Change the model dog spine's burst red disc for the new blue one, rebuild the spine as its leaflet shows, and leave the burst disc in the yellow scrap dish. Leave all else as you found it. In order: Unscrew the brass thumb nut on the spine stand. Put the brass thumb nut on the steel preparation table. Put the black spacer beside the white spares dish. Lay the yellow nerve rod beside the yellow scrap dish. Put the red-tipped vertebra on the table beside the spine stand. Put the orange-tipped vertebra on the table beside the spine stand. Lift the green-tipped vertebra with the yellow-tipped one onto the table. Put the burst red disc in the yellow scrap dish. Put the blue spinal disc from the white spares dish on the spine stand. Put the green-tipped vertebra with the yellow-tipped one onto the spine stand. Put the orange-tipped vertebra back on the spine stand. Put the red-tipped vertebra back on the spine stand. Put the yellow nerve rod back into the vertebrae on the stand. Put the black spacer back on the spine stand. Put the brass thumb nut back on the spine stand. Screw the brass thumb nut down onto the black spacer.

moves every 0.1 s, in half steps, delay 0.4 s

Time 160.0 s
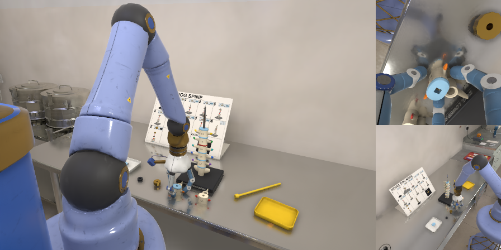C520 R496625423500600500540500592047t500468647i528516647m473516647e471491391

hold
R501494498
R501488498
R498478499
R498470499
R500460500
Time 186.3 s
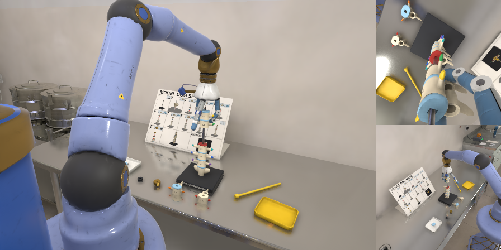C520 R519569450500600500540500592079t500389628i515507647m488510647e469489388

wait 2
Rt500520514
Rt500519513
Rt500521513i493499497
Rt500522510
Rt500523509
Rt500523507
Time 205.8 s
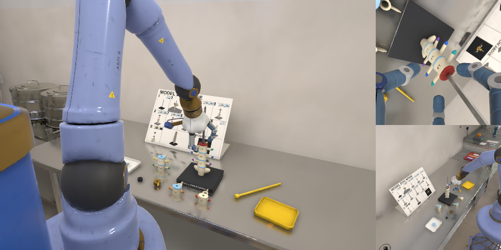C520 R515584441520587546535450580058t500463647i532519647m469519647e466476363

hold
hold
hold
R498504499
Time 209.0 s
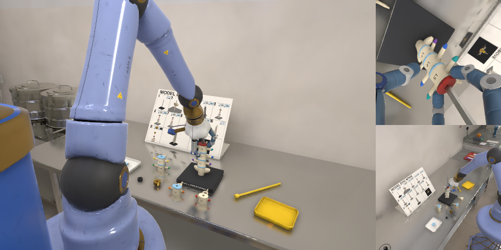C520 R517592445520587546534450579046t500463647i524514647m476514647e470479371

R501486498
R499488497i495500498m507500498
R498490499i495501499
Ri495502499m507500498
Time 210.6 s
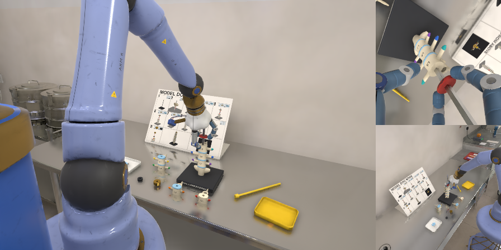C520 R517582445520587546534450579046t500463647i524514647m476514647e466477367

R499464502
R500468500
R500476500
R498484499
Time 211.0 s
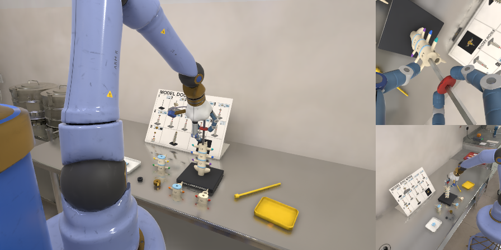C520 R517574445520587546534450579046t500463647i523514647m476514647e464476363

hold
hold
hold
R500490500
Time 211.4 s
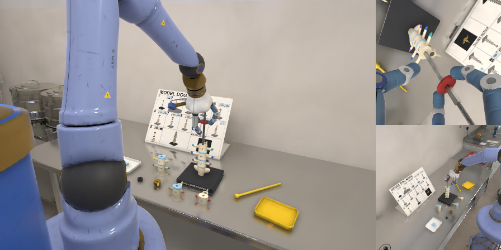C520 R517569445520587546534450579046t500463647i523514647m476514647e463475359

R498482499
R498472499
R499464502
R499462502
R498464504
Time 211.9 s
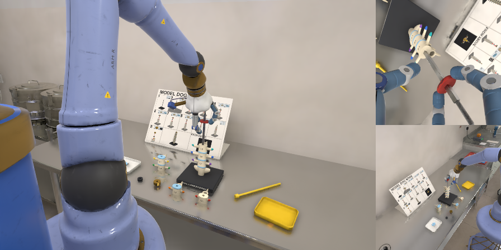C520 R517568445520587546535450579046t500463647i523514647m476514647e463474358

R498470504
R500480500
R500488500
hold
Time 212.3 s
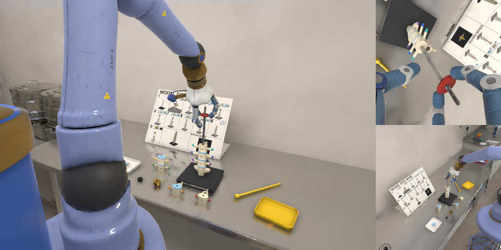C520 R517560445520587546534450579046t500463647i523514647m476514647e464473354

hold
hold
R500494500
R500486500
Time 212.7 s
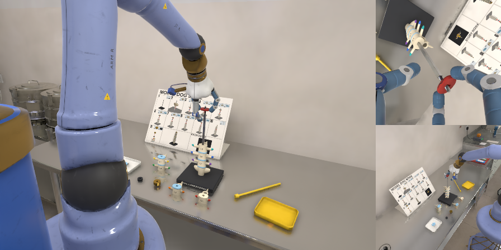C520 R517557445520587546534450580046t500463647i523515647m476514647e465473352

R500478500
R503474499
R507470494
R516468489
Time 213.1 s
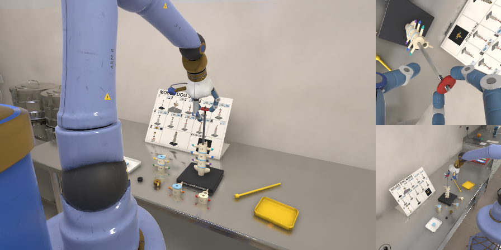C520 R517556445520587546534450580046t500463647i523515647m476514647e465473352

R527472479
R537482470
R545494463
R551502459
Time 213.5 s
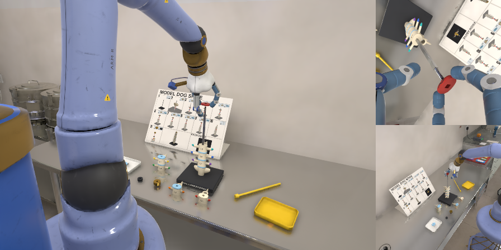C520 R518550445520587546534450579046t500463647i524515647m477514647e466472349

R557510455497502501500
R560514452495502502500
R562520453489504504500
R564524454487504505500e495508566
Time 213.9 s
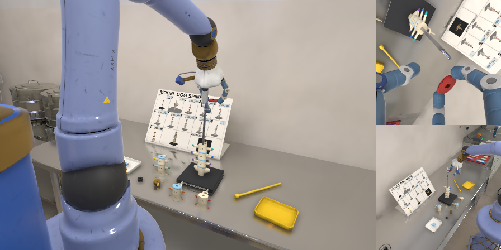C520 R525547439520587546534450579046t500463647i524515647m477514647e468472346

R563532455484504506500
R562536457483506508500
R560540458481506509500
R559542460481506509500
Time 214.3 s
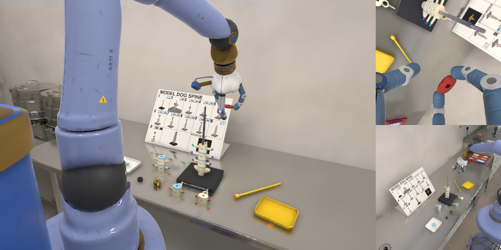C520 R539551428519589541537455581046t500463647i524515647m477514647e468473353

R554546462479506508500
R553550464478506510500
R549554467480506511500
R548558469480506511500
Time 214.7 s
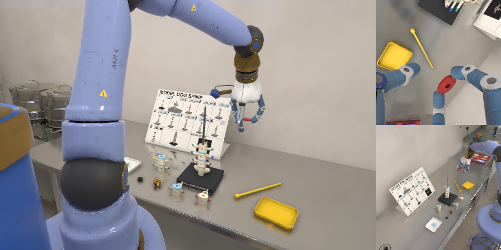C520 R550557420515594531541466584046t500463647i524515647m477514647e471477366

R544560469480506511500e555556554
R541562472478506510500
R538564473480506511500
R535564476482506512500
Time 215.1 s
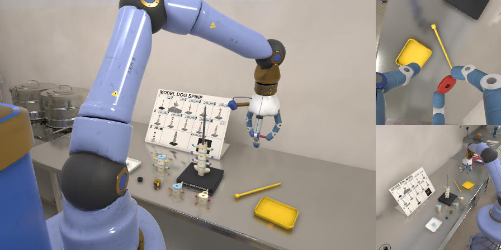C520 R562569411507599514547484587046t500463647i524515647m477514647e484487383

R528566480483506510500
R522566484483506508500
R519564486486504507500
R516560489488504508500
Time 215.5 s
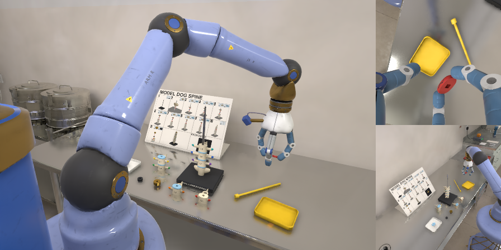C520 R569581406500600501551499586046t500463647i524515647m477514647e492497390

R512558492488504508500
R511556496491502507500e528550516
R508552497493502506500
R505548498494502504500
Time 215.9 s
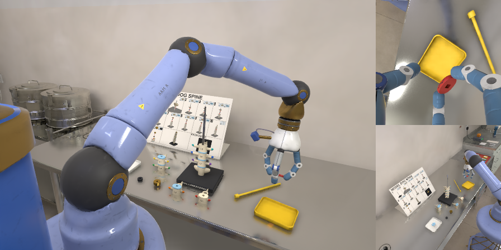C520 R574594402493599489554513583046t500463647i524515647m477514647e502509395

R504542500495502502500
R502540501
R502536501
R501534498500500500500
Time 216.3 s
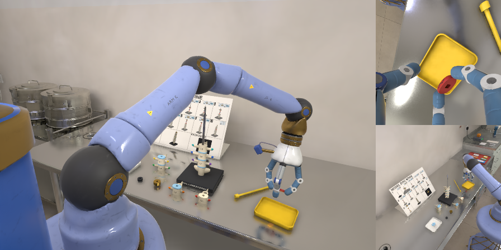C520 R576606400487597481555523581046t500463647i524515647m477514647e509519399

R501528498
R501524498
R501522498
R501518498
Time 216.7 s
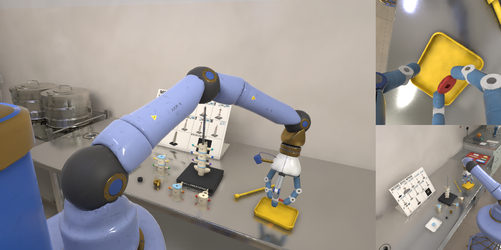C520 R577615400486597479555525579046t500463647i524515647m477514647e512525400

R500512500
R499508502
hold
R502502501
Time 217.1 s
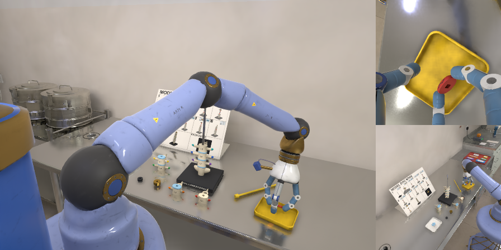C520 R577620400485597479555526579046t500463647i524515647m477514647e513528400

hold
hold
R500502500i499499500m505499499
Rm502500500
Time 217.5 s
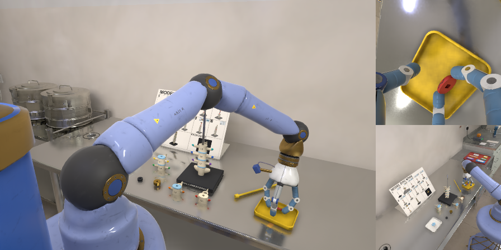C520 R577622400485597479555526579046t500463647i524515647m477514647e513529400

R500502500t500499500i500501500m499500500
Rt500498500i500501500m498501500
Rt500497500i501502500m498501500
Rt500497500i502502500m498502500
